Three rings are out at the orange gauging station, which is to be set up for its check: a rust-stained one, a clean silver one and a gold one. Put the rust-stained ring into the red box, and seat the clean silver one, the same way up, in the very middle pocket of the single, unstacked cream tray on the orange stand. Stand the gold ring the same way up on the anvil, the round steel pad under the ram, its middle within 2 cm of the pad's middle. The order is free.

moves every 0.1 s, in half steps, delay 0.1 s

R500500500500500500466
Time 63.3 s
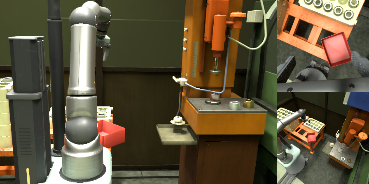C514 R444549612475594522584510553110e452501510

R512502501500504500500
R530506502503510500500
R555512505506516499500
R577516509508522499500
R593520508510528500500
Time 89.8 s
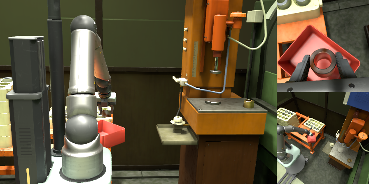C514 R459623618501588547600500498050e448508526

R487512501
R496502499
hold
hold
R498514503
R495532506500498500500
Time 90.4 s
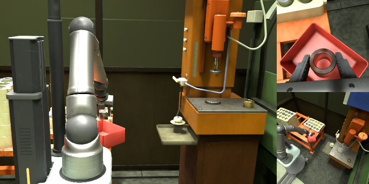C514 R456626618501588547600500498050e446509528

R497546508
R498550506
R498552503
R498548503
R500542503
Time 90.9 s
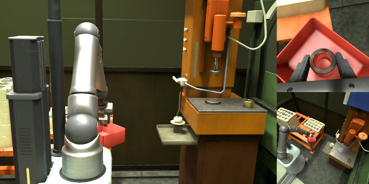C514 R455638620501588547600500499050e450515537

R500538503
R499534502
R499528502
R502522501
R500518500
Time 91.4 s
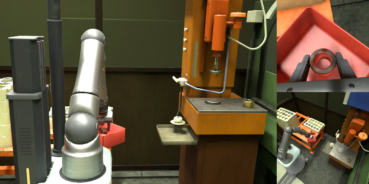C514 R455649621501588547600500499050e455521544

R500514500
R500510500
hold
R500500500
hold
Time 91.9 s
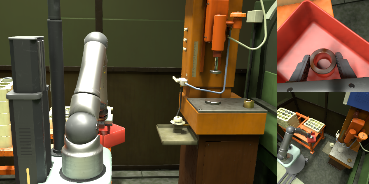C514 R455653621501588547600500499050e457523547

hold
R500500500499500502527
hold
R501500498500500500500
hold
R500496500
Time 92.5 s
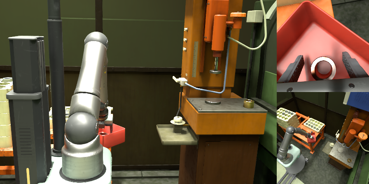C514 R455653621500588547600500499077e457524547

R498480499
R501460496
R500438493
R502418494
R510406493
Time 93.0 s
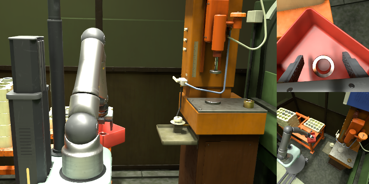C514 R455644620500588547600500499077e454518541

R526404492
R550416492500502500500
R571430490503506500500
R588444487504512498500
R597454486507518497500
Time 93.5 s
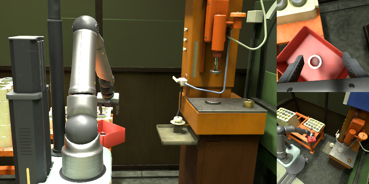C514 R466620618501588548600500497077e451507525

R600460488508520499500
R602462485508522499500
R602464485508522496500
R602466485508522496500
R602464485510522497500
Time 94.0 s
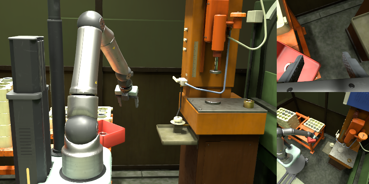C514 R493609614513584553598499478077e457504518

R603466483510522497500
R602470485508520496500
R603472483508520496500
R604472482507520497500
R605474484505518496500
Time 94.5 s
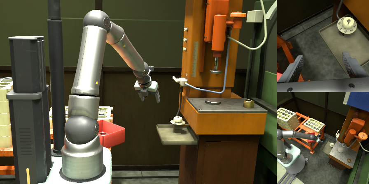C514 R522600609526579556591499459077e463503515

R605478484506518495500
R604478482508518496500
R606478480506518495500e538510505
R604480482505518496500e539512511
R606482483505518496500
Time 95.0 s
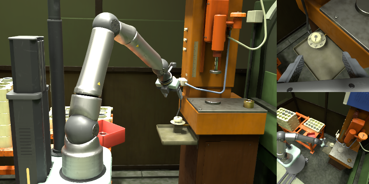C514 R551593604539575554582499443077e472505517

R604484482506516495500
R606484480506516495500
R607484481506516495500
R606486483506516495500
R606486480504516495500
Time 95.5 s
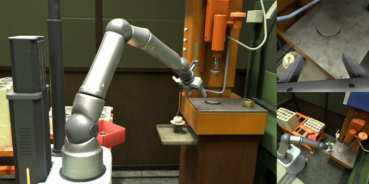C514 R581589599550570551572499431077e483511522

R606486480504516495500
R604488482506516495500
R606488483506516495500
R604490486505514494500
R601496494505514494500
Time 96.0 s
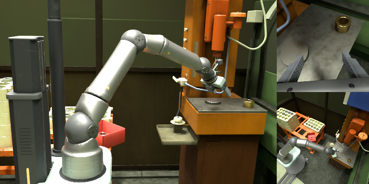C514 R610585593560566546561500421077e497521528

R595504502505512496500
R581512511504508495500
R564516514504504495500
R545516520
R533514516502502497500
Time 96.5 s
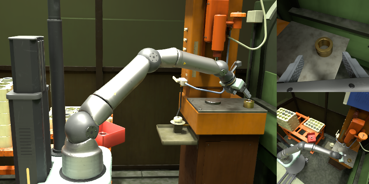C514 R634587594566562542554500416077e512539534

R516508512
hold
hold
hold
R510510507
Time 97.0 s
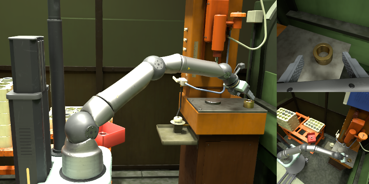C514 R639589596567561542553500415077e516546535

R521522512
R527528514
R524524515
R521522512
R517520510
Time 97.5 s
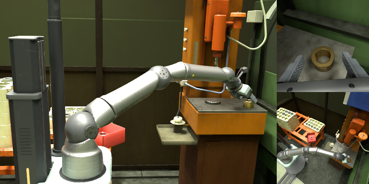C514 R644595600567561542553500415077e522556536

R512514511
R510512507
R506506502
hold
R499500502
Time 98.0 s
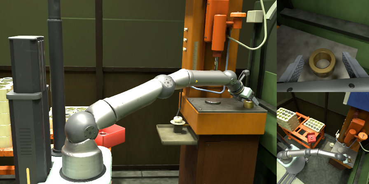C514 R647598601567561542553500415077e527565535

hold
R500500500500498500460
R500500500500498500460
R500500500500500500460
R500500500500500500460
R500498500500500500490
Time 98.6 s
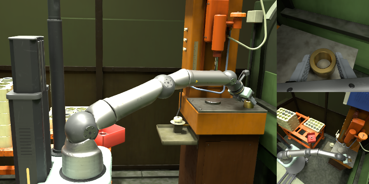C514 R647598601567561543554500416050e527565535

R494482495500500500490
R486464492500500500490
R484450491
R485456489
R490472493
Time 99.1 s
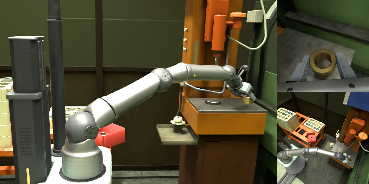C514 R644591600567561543554500416050e524558535

R496488499
hold
hold
hold
hold
R476496505501498498500
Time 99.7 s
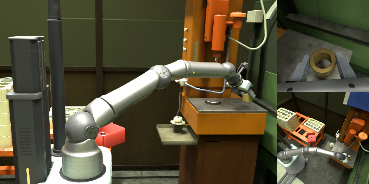C514 R643588599567561543554500416050e522555535

R453496510501496498500
R434492516500494500500
R427498516500492500500
R424496519500492500500
R429498520498492499500
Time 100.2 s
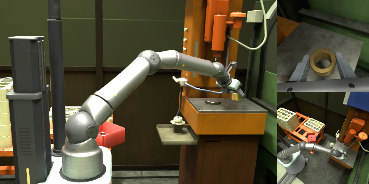C514 R628588603565560547558500419050e511540536

R435500522498492499500
R439498523500492500500
R446500523500494500500
R451502527500494500500
R456502527500494500500
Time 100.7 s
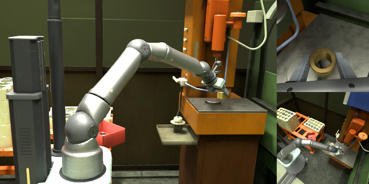C514 R611588609562560551563499423050e500529535

R461502524500494500500
R468504524500494500500
R477508525
R492514521500496500500
R506514516
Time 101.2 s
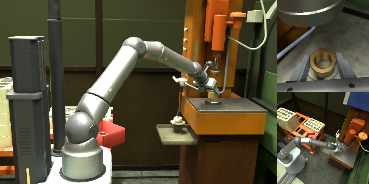C514 R603590617560560553567499426050e496527537

R510514510502500501500
R507514507
R505510504
R500506503
R499502502
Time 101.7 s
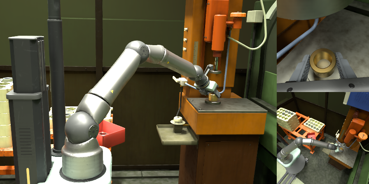C514 R605594619559560554568500426050e499531538

hold
hold
R500502500500500500521
hold
hold
hold
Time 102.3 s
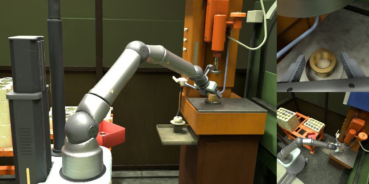C514 R605594619559560554568500426071e499531539

R495494494
R483482486
R470466473
R458456462497500500500
R451450452495500504500
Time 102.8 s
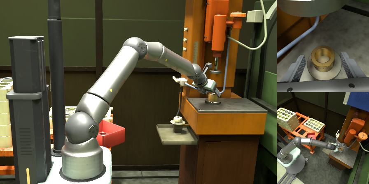C514 R601590616559560554568500426071e496526535

R444450447493500507500
R447454450491500509500
R454460457490500510500
R464470464493500510500
R471476472495500506500
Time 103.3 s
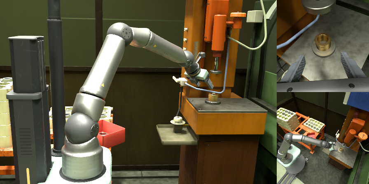C514 R587577603555566550568499426071e481513527

R483484483495500504500
R493494493
hold
hold
hold
